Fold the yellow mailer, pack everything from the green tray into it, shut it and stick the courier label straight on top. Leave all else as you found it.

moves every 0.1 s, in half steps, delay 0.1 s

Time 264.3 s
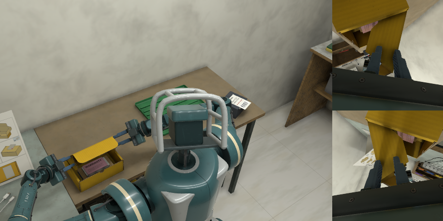C541 R458784513411542483541561432025e578754546 L417784482540542581446439558024e410742367

R515546467502498502500 L527542479
R511544472 L524542484
R506532479 L517530491
R500514488 L510514498
R500498498 L502500500
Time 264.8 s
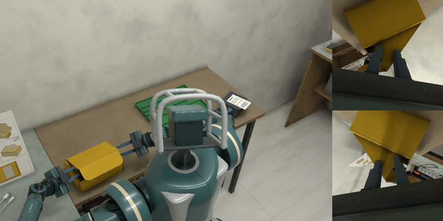C541 R461792509410541484540562433024e581762543 L421792478540541582447438558024e411744364

R503488508 L492490499
R514478524 L472480493
R523470541499500496540 L455476486498500500540
R521450537500506478540 L462490494483500495540
R512430522502510453540 L481508509464498492540
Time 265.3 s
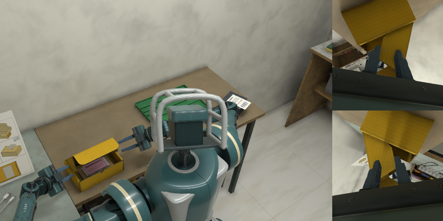C541 R465785516413546484544559432037e584751546 L414788476542545579446442561038e411743364

R500428510504512438540 L491518520454498490540
R489436506503514437540 L491520520452498490540
R482442501503514435540 L493518519450496490534
R479444496503514435532 L495516519450496490500e479482575
R471452483504512440500 L497514519452498490500
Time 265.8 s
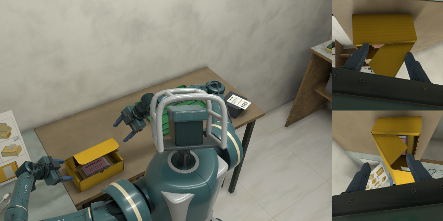C541 R462767517451587494561529427082e558726549 L412793482546571554441479578083e405740381

R461466472503512449500 L497512517454498490500
R448484460503510457500 L497508509470498493500
R437496450504508463500 L499500504489498498500
R431502443504508465500 L500500498498500500500
R433502443502508467500
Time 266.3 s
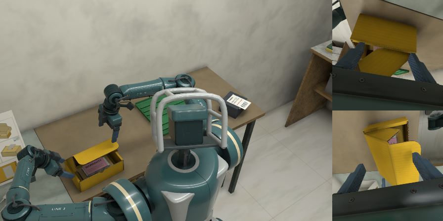C541 R448763506490599499562506422096e523715534 L411794484549579537439500580090e403738392

R457504463500506478500
R483502487
hold
L502500502
hold
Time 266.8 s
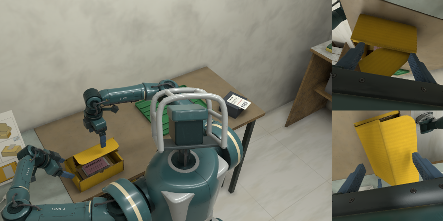C541 R442763501500600500560500420096e513715525 L412794484549579537440500580090e403738392

hold
R501522496500498502500 L509512503500498500500
R503544491502496502500 L513524504
R501544492 L511526502500498500500
R499530494 L504520501
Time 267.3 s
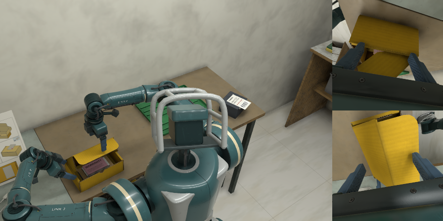C541 R442770500499600501561501421096e513718526 L413798484548579538439500579090e404740392

R506530489502500502500 L502518502
R514540485505500503500 L504522501
R513548483505500505500
R511552484505500505500 L502522502
R508554486505500503500
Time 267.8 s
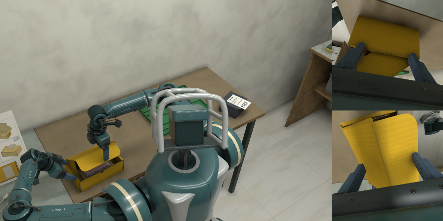C541 R445781496496600504561506421096e514722528 L414798485549578539438500579090e404740392

R505552493507500505500
R500536500509500507500
R495518507512500508500
R490506512510500508500
R487504517507498505500
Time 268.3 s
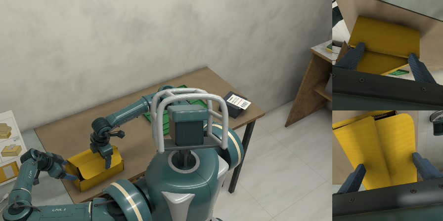C541 R445788495490599512561516422097e514724528 L414798485549578539438500579090e404740392

R484504523502500502500
R480506526498500498503
R478506528493500495500
R480506526490500492488
R488512514488500490500
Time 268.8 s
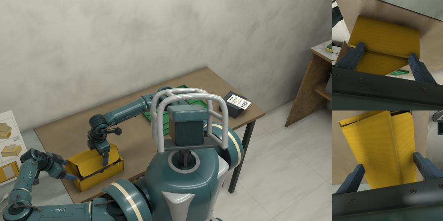C541 R441789501492599509561512422097e513726528 L414798485549578539438500579090e404740392

R498522500488500492483
R505522491500500502500
R508518488512500510497
R512516486
R512514486500500498500
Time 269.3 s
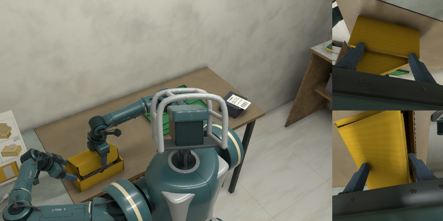C541 R442793500490599511561514422081e513728528 L414798485549578539439499579090e404740392

R511512484493500493500
R513512481488498490500
R515510481481498483507
R513510481474498478500
R511516484474498480500
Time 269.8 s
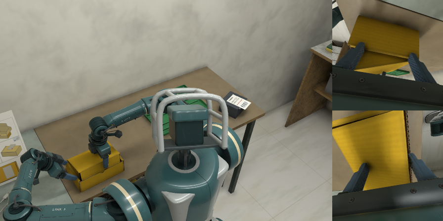C541 R445794497500600500561500421079e513730528 L414798485550578538439500579090e404740393

R506518489481500487500
R503520493
R501520496495500497514
R501516496
R500504500500500498492 L502518500
